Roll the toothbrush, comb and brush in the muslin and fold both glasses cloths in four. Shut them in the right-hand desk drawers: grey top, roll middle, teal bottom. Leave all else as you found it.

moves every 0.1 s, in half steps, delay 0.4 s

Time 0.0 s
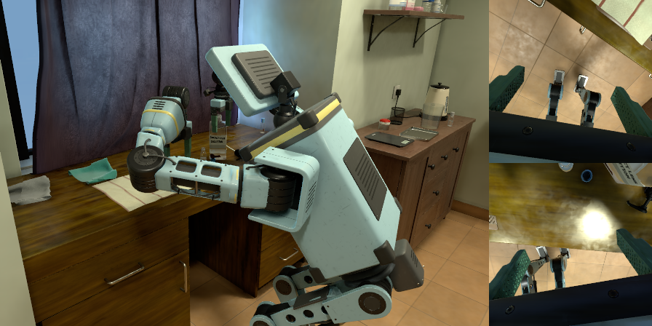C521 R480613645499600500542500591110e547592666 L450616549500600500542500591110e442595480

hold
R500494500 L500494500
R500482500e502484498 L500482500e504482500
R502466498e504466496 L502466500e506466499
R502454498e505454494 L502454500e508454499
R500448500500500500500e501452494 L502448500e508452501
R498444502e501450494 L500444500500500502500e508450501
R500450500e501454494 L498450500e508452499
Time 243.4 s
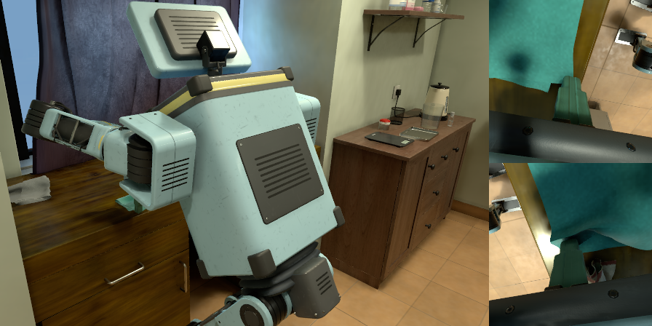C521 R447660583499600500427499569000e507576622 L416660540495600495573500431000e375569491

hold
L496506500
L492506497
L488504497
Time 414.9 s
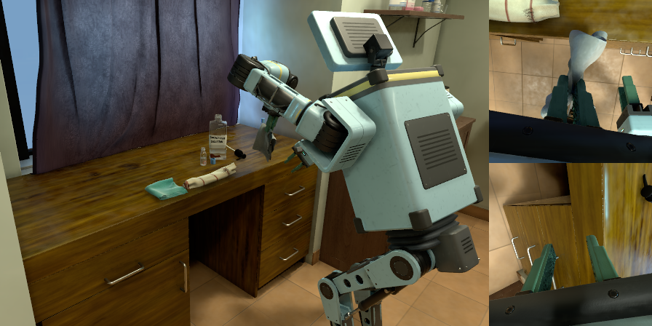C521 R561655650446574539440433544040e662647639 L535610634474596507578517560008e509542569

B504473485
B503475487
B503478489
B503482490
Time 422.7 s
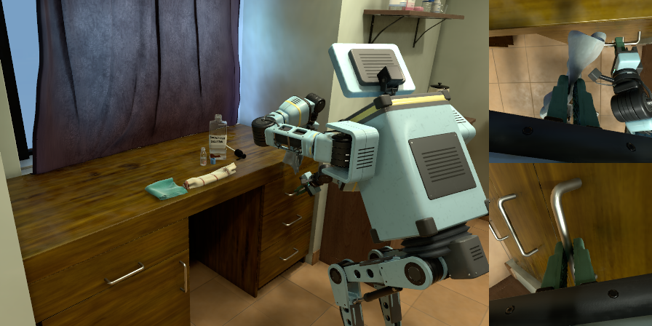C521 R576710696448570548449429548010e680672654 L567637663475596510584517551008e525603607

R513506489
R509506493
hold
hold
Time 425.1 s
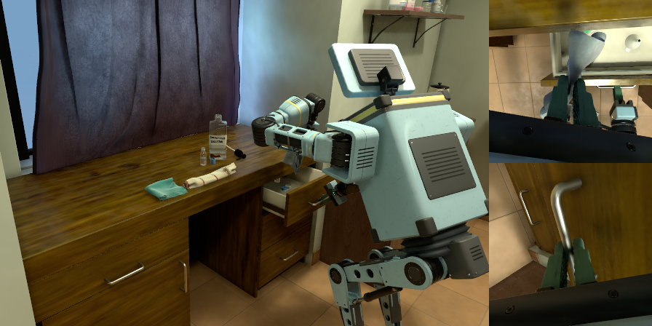C521 R603710670448570549449429548010e709680640 L567637663475596510584517551008e525603607

R511504487
R522504478
R529504470
R531504471
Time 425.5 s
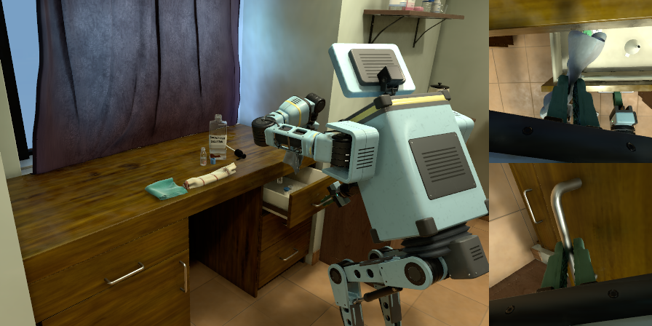C521 R605710669448570549449429548010e710680640 L567637663475596510584517551008e525603607

R531506471
R531506469e529496489
R531504469
R529504470
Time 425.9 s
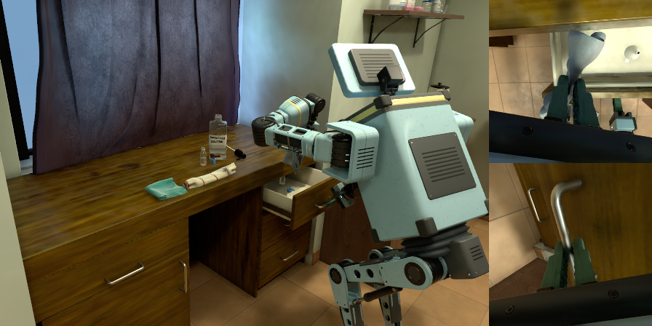C521 R610710664448570549449429548010e715680637 L567637663475596510584517551008e525603607

R529504472
R526504474
R518504481
hold
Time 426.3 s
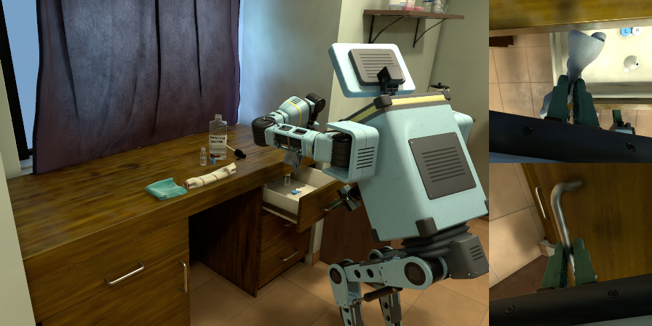C521 R616710659448570549449428548010e721679634 L567637663475596510584517551008e525603607

hold
hold
hold
hold
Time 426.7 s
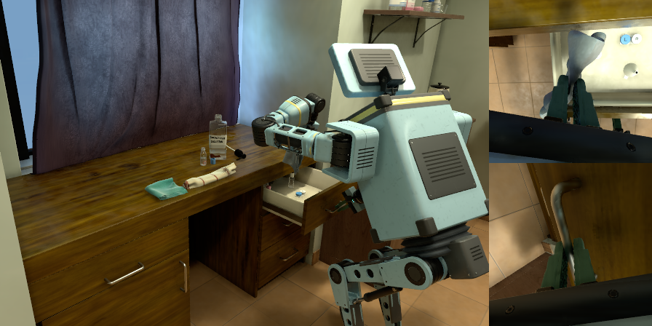C521 R619710655448570549449429548010e725679632 L567637663475596510584517551008e525603607

L500508482496500498500e491494489
L497516464493500493500e478488474
L494518457493500491500e475484468
L496518457491500491500e479482470
L496520457491502493500e477484468
L498522456491502491500e477482466
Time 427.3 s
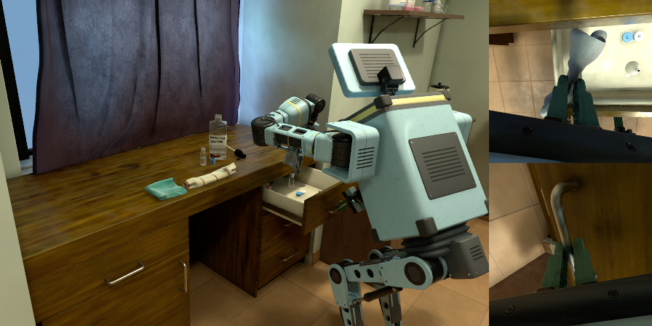C521 R619710655448570549449429548010e725679632 L566639658478597507585516550008e523602605

L498522456491500491500e479480466
L498518458493500491500e483484468
L496520457491500491500e483496468
L496518457491500491500
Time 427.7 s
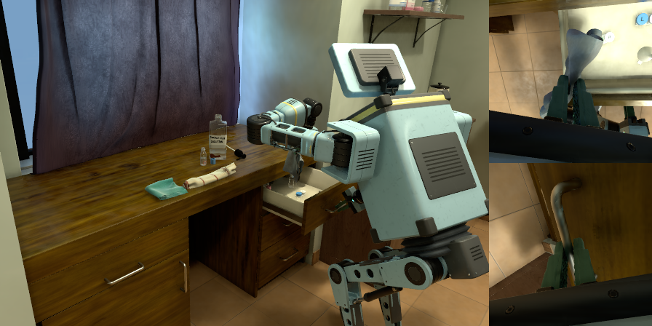C521 R619710655448570549449429548010e725679632 L566643650483599501586514549008e518599598

L498516458491500493500
L500514460493500493500
L500508474
L501504492498500498500
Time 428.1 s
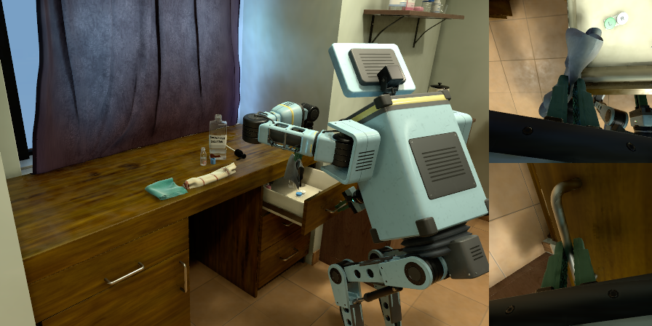C521 R619710655448570549449429548010e725678632 L565648640490599494587512548008e514597591

L500500500
hold
hold
hold
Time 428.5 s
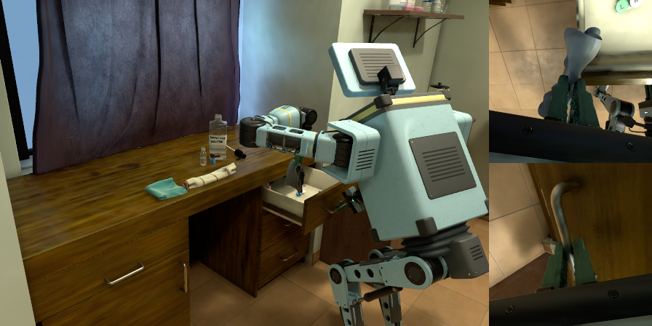C521 R619710655448570549449429548010e725678632 L565649635492599492587511548008e512599587

hold
hold
hold
hold
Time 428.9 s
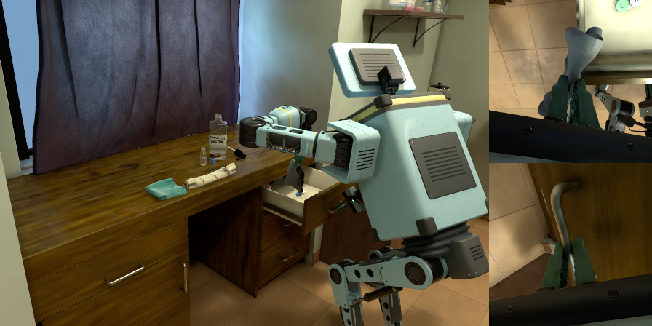C521 R619710655448570549449429548010e725678632 L565649635492599492587511548008e512599587

hold
hold
hold
hold
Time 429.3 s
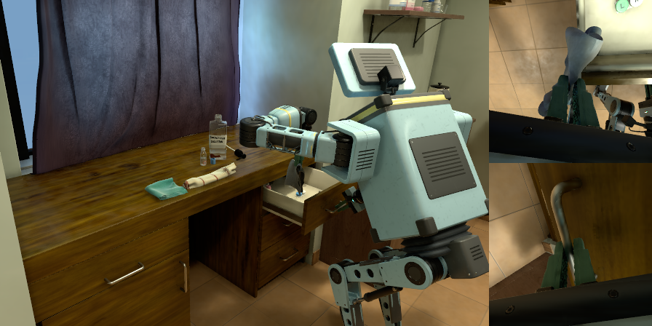C521 R619710655448570549449429548010e725678632 L565649635492599492587511548008e512599587

hold
hold
hold
R509504491
R518504483
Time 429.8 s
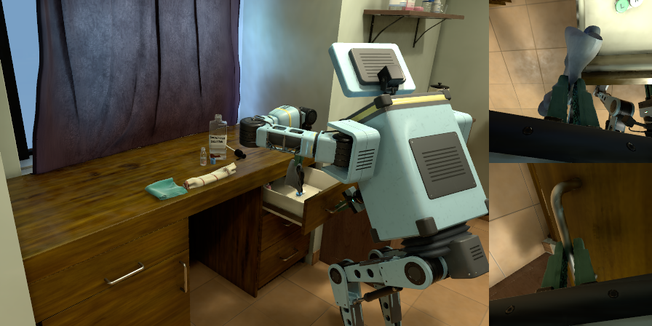C521 R619710655448570549449429548010e725678632 L565649635492599492587511548008e512599587

R522504478
R522504480
hold
hold
R502504498
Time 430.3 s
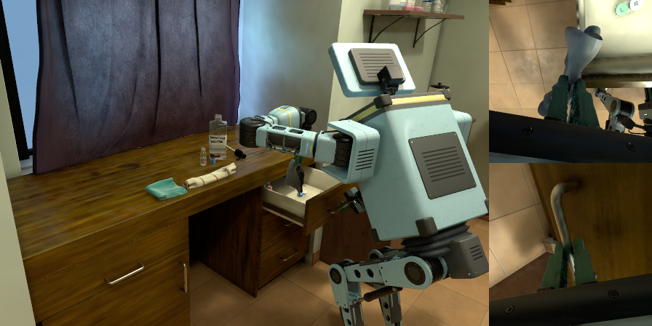C521 R622710653448570549449429548010e727678631 L565649635492599492587511548008e512599587

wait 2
R509504493
R517504485
R522504480
R522504482
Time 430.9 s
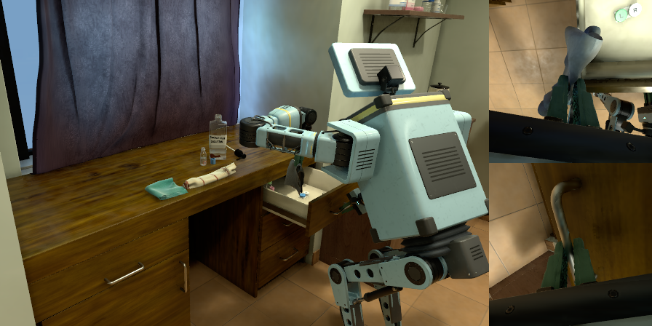C521 R624710651448570549449429548010e729678630 L565649635492599492587511548008e512599587

R513504489
hold
hold
R509504493
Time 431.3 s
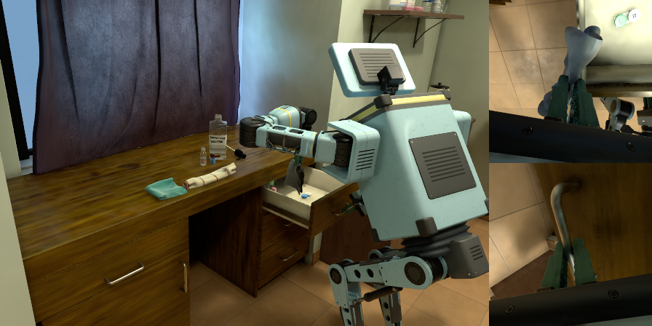C521 R627710648448570549449429548010e732677628 L565649635492599492587511548008e512599587

R515504487
R518504483
R517504485
R511504491
hold
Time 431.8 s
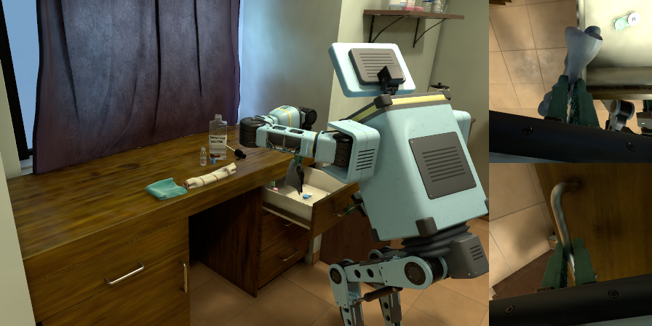C521 R628710647448570549449429548010e734676627 L565649635492599492587511548008e512599587

hold
R509504493
R515504487
R517506485
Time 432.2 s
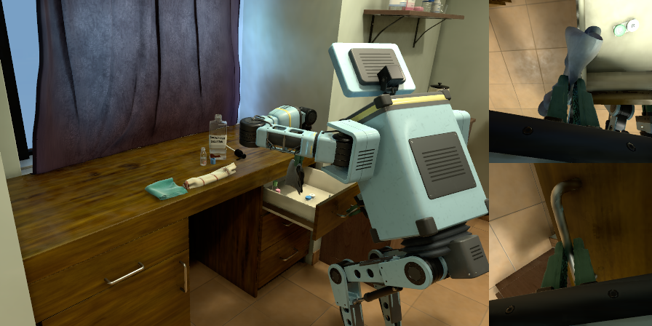C521 R630710645448570549449429548010e736675626 L565649635492599492587511548008e512599587

R515506487
R511506491
hold
hold
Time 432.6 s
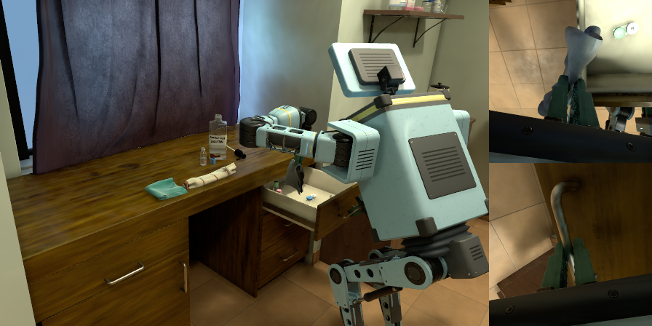C521 R632710643448570549449428548010e737675625 L565649635492599492587511548008e512599587

hold
R508506495
R513506489
R517506485e512496499
R515506487
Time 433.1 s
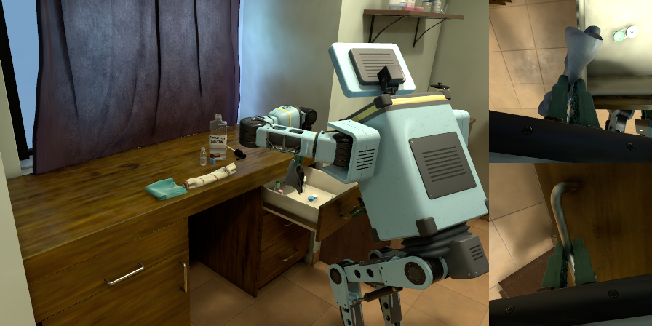C521 R633710642448570549449428548010e738674624 L565649635492599492587511548008e512599587

hold
R504506496
hold
hold
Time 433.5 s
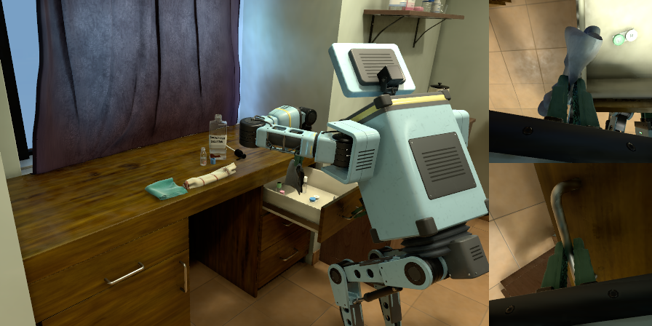C521 R636710640448570549449428548010e741673624 L565649635492599492587511548008e512599587

hold
L520508504500494500500
L542516506500486500500
L552518507502482500500
L550518506502482500500
L550518504502482498500
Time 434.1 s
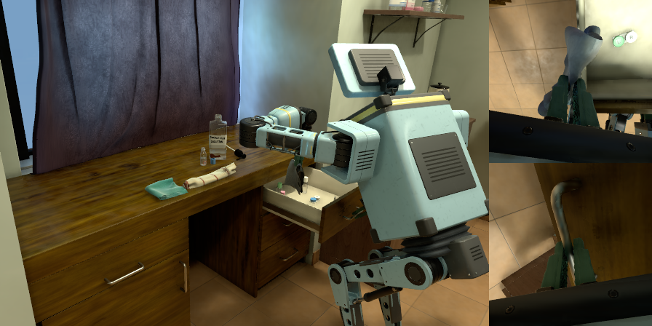C521 R636710640448570549449428548010e741673624 L566650635492599492586511549008e513599589

L550518502502482498500e519504532
L550516504502484500500
L546518506502484500500
L532526501500488498500
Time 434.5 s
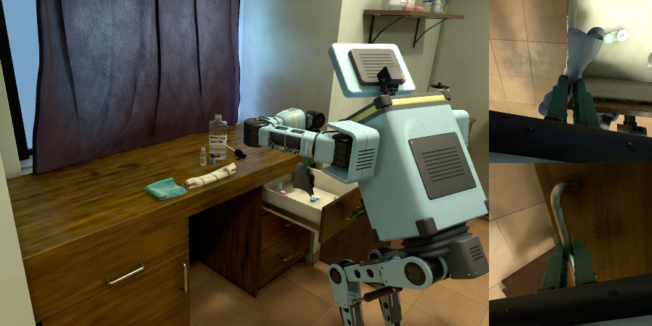C521 R636710640448570549449428548010e741673623 L577654637494599492579510560008e517602597

L518532496500492498500
L511534493500496498500
L509536493500496498500
L511536493498496498500
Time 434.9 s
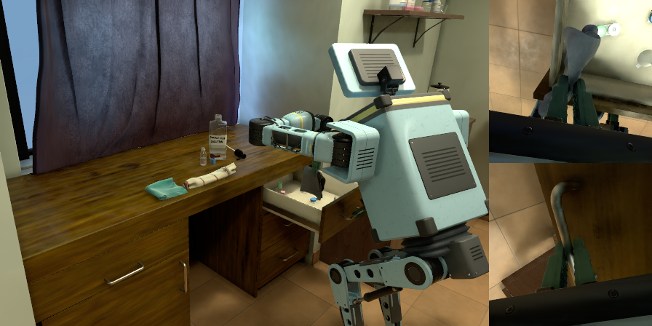C521 R636710640448570549449429548010e741673623 L586658637495600492572509569008e522604603

L509534493498496500500
L507534495
L504534498
L502534500
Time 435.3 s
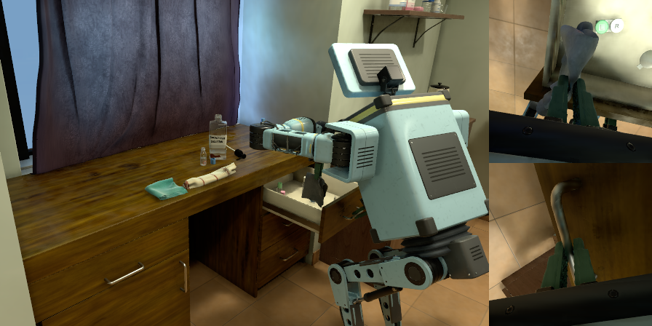C521 R636710640448570549449429548010e741673623 L588666636496600491570509571008e522609604

L500534500e500514498
L500534500e500512498
L500536500
L500536500
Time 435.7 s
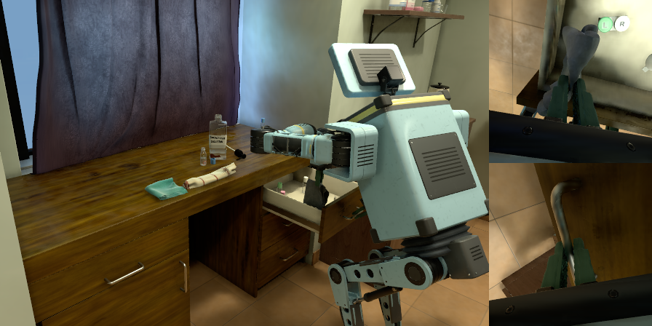C521 R636710640448570549449429548010e741673623 L589673635496599491569509572008e523613604

L500532498
L500518498
hold
L500500502
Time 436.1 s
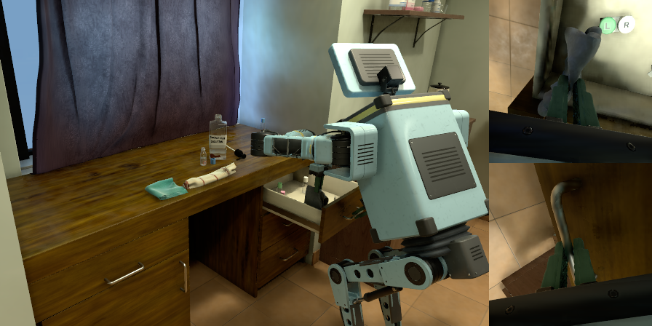C521 R636710640448570549449429548010e741673623 L589681635496599491569509572008e524617604

hold
L500500500
hold
hold
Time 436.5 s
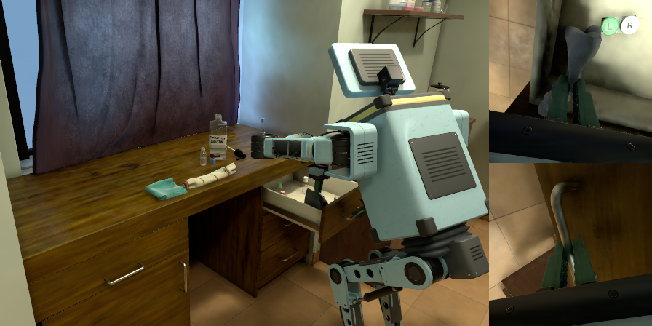C521 R636710640448570549449429548010e741673623 L589683635496600491569509572008e524618604

hold
hold
hold
hold
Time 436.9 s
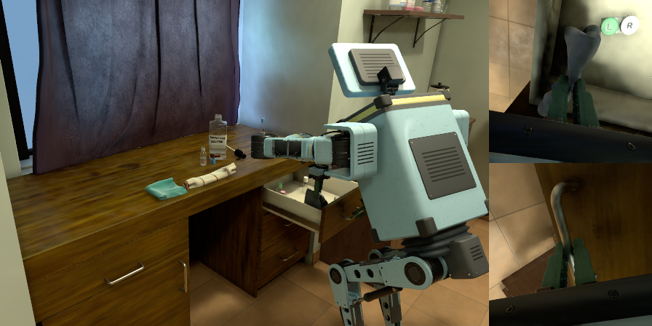C521 R636710640448570549449429548010e741673623 L589683635496600491569509572008e524618604

hold
hold
L502508498
L503516494
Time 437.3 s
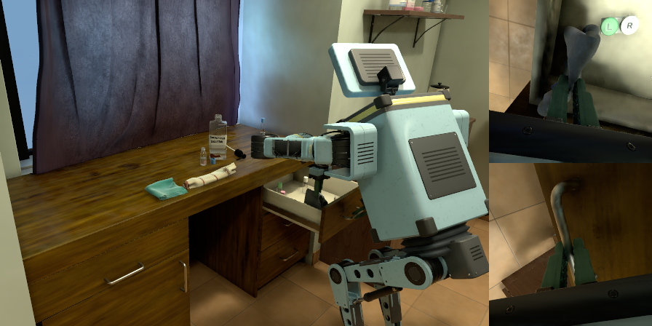C521 R636710640448570549449429548010e741673623 L589683635496600491569509572008e524618604

L505518492
L505518494
L508516503
L513514511498500500500
L517514516496500500500
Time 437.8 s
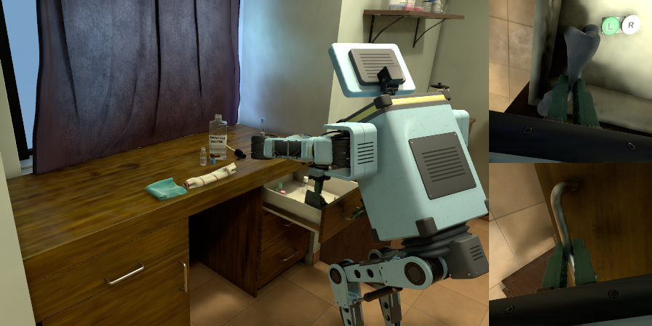C521 R636710640448570549449429548010e741673623 L590686634496600491569509572008e524620603

L515514515496500500500
L515514513496500500500
L513512513
L515512515498500502500
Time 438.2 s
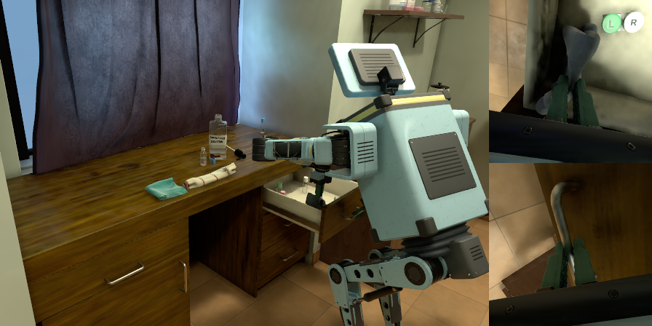C521 R636710640448570549449429548010e741673623 L592689636496599489569510572008e527622606

L515514515498500502500e520502520
L515514513496500502500
L515512515
L515512513496500498500
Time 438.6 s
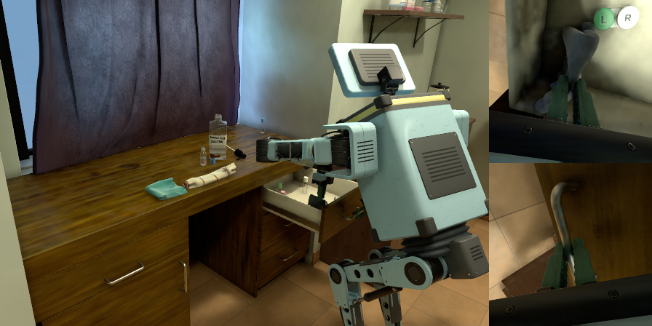C521 R636710640448570549449429548010e741673623 L595692639496599487569512572008e531624609

L513514511494500497500
L511516509494500497500
L511516509496500498500
L511514511496500498500
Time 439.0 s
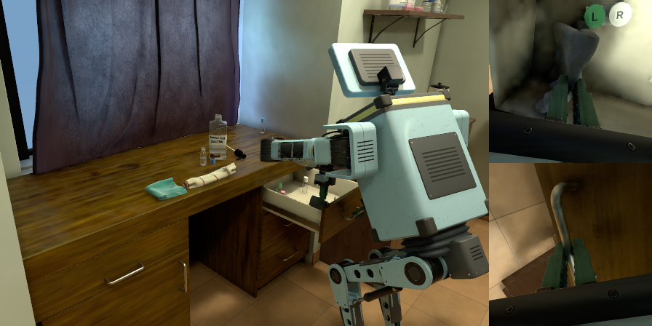C521 R636710640448570549449429548010e741673623 L598694641495599485569514571008e535625613

L513514511494500497500
L513514511494500495500
L511512509494500495500
L505508507
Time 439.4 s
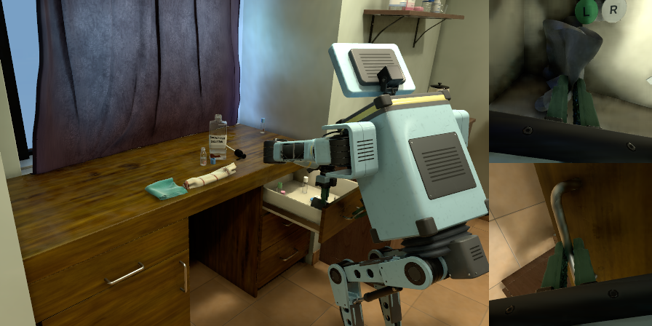C521 R636710640448570549449429548010e741673623 L601698644497598480569516571008e538628615

hold
L502500500
hold
hold
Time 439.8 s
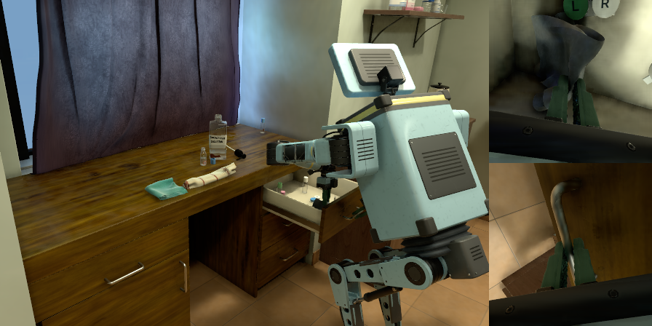C521 R636710640448570549449429548010e741673623 L603700646500597476569517570008e541630616

hold
hold
L500500502
hold
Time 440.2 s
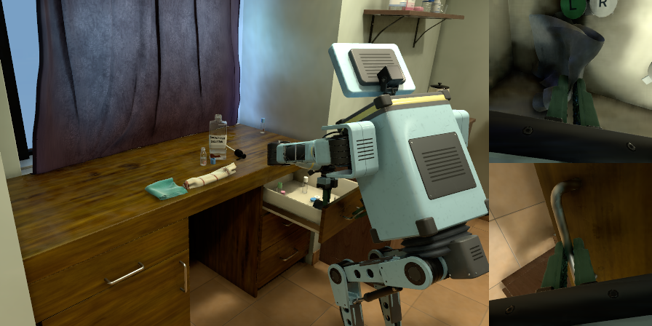C521 R636710640448570549449429548010e741673623 L603701646500597477569517570008e541630616

hold
L502500500
hold
L504504502498500500500
L507510507494500497500
L509516509492502495500
L511516511493500493500
L513516513495500493500
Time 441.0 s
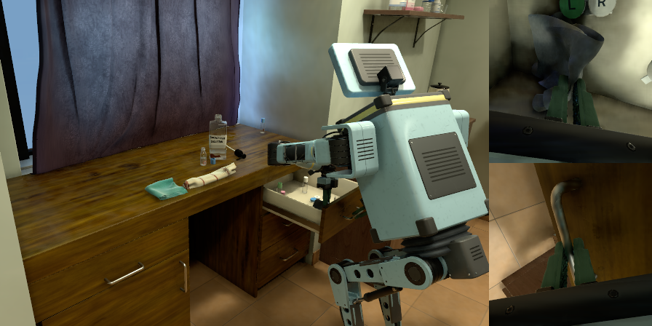C521 R636710640448570549449429548010e741673623 L604701646500597476569517570008e542630616

L513516513495500493500
L511516511493500493500
L511514511493500493500
L511514511492500495500
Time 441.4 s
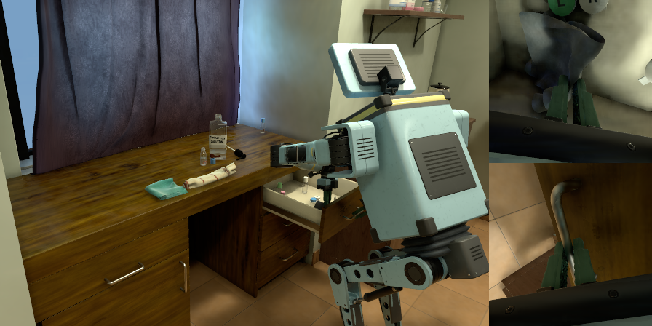C521 R636710640448570549449429548010e741673623 L606704649504595471571518568008e545633617

L511516511492500495500
L511516511493502493500
L507516513493502493500
L507516513492500495500
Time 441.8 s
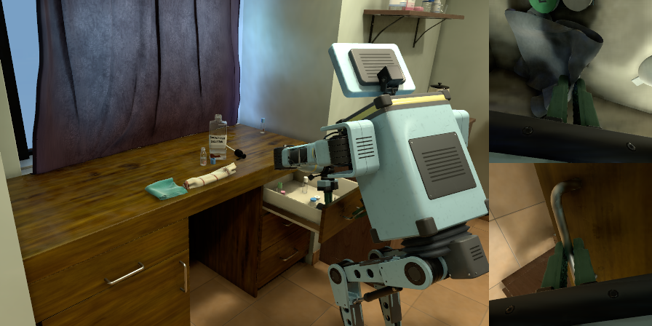C521 R636710640448570549449429548010e741673623 L609708651508593465571519567008e549636619

L509518513492500495500
L509518513494502495500
L507516511492502495500
L505512507494500495500
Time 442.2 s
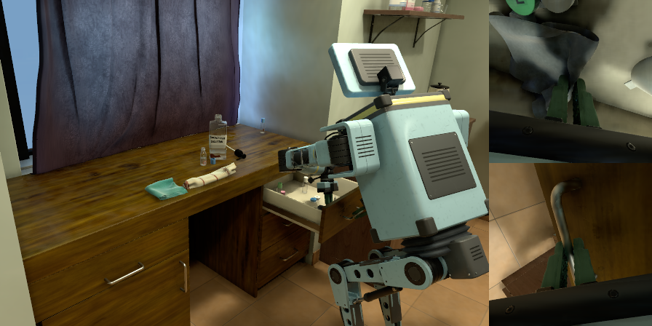C521 R636710640448570549449429548010e741673623 L611711654512591459573520566008e555638620

hold
hold
hold
L500502502496502504500
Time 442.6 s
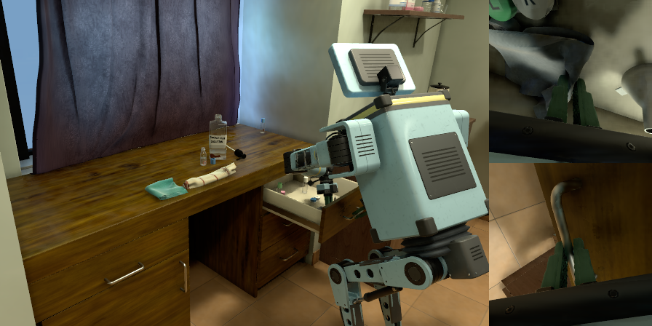C521 R636710640448570549449429548010e741673623 L612714656515588455574521564008e560641621

L502502502491506507500
L504502502491506509500
L502502502491506509500
L502500502491506509500
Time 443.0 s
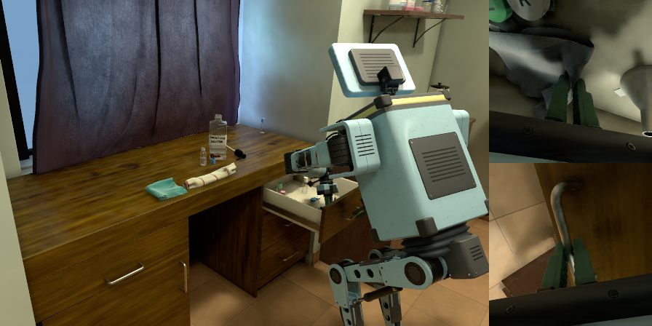C521 R636710640448570549449429548010e741673623 L612714656514588454574522564008e561641622

L502500502491506507500
L502500502495504506500
hold
hold
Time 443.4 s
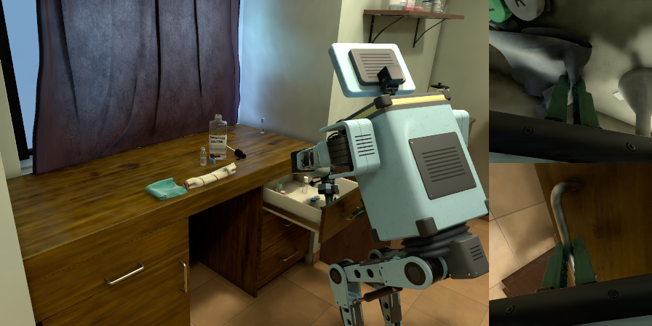C521 R636710640448570549449429548010e741673623 L613714656505585447575532558008e569640625

hold
hold
hold
hold
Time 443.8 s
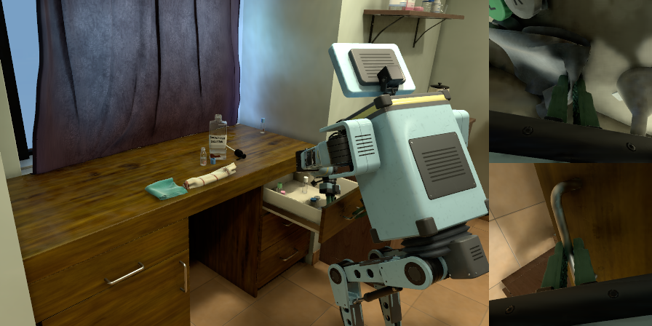C521 R636710640448570549449429548010e741673623 L613714656502584446575534556008e572640625

hold
hold
hold
hold
hold
L500500500498500500532
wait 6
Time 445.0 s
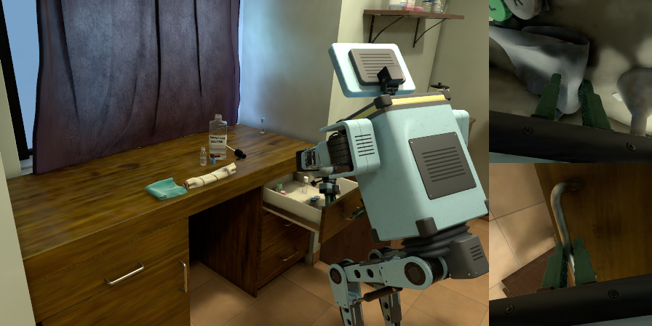C521 R636710640448570549449429548010e741673623 L612714656502583445575535556037e572640626

L504504502
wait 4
L503498506
L503492510
L501488510
L499486510e497486506
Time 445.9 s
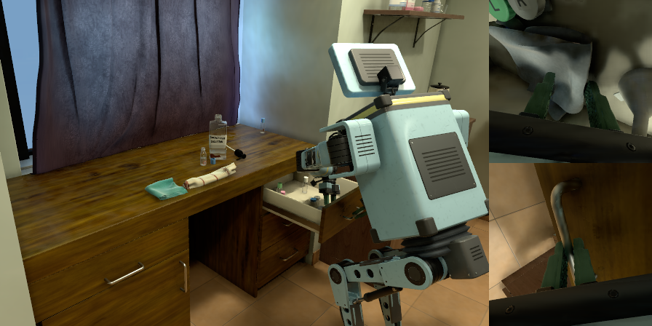C521 R636710640448570549449429548010e741673623 L612714656502583445575535556039e573640626

L499486510e497482506
L497484510502500500500e494488503
L496472502504498496500e470488497
L493462493507496495500e443484491
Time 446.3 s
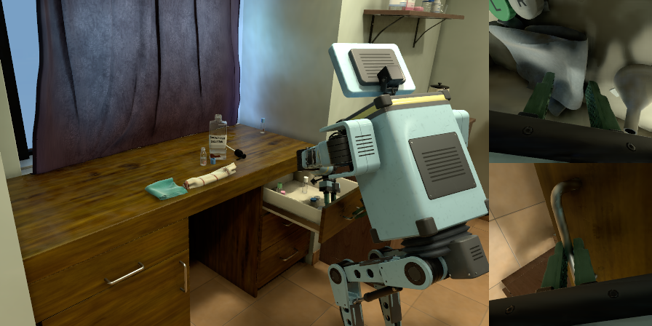C521 R636710640448570549449429548010e741673623 L613712658503584445575535556040e573638627

L489456491509494493500e433480490
L489452489509494493500
L491450489509494493500
L491454489509494493500
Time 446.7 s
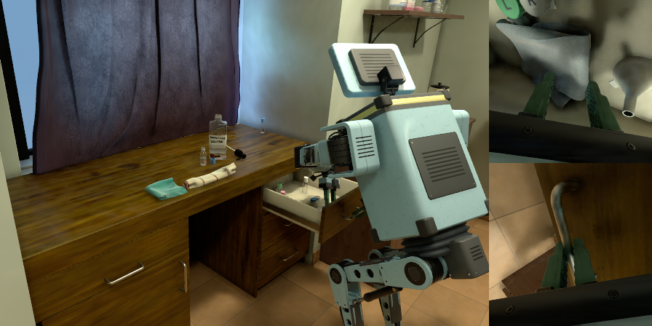C521 R636710640448570549449429548010e741673623 L611705658506586449575530559040e567635627

L487454487508496495500
L485452483508496495500
L485452483510494495500
L483452484511494493500
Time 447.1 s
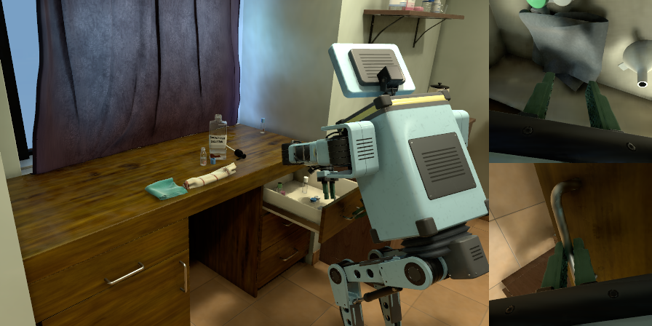C521 R636710640448570549449429548010e741673623 L609696656512588455574523563040e554631623

L483452482509496493500
L485454483508496495500e460474478
L493470489
L498488498
